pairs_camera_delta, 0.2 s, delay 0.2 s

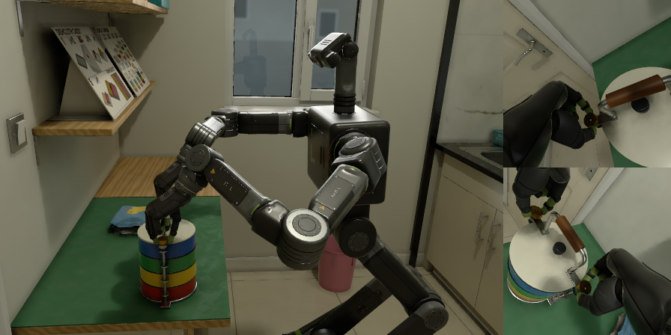R -231 120 1226, -3 95 31, -85 14 -51, 10, tips 15 30 124, 15 65 126, 7 45 63, -10 43 56, -22 42 51. L -219 175 1060, -3 95 31, 95 -7 31, 8, tips 12 -30 124, 19 -63 126, 7 -44 69, -10 -42 62, -22 -41 56. Base. Camera 700, 3 -95 -31

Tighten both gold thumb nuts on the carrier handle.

R: position x=+0 y=+0 z=+0 grip=-10 thumb thumb_x=+0 thumb_y=+10 thumb_z=-3 index index_x=+1 index_y=-9 index_z=-2 middle middle_x=+0 middle_y=+0 middle_z=+0 ring ring_x=+0 ring_y=+0 ring_z=+0 little little_x=+1 little_y=-1 little_z=+1 | L: position x=+0 y=+0 z=+0 rotation rx=+0.0 ry=+0.2 rz=+0.0 grip=-8 thumb thumb_x=-2 thumb_y=-20 thumb_z=-4 index index_x=+3 index_y=+19 index_z=-6 middle middle_x=+0 middle_y=+0 middle_z=+0 ring ring_x=+0 ring_y=+0 ring_z=-1 little little_x=+0 little_y=+0 little_z=+0 | base forward=+0 left=+0 turn_left=+0.0
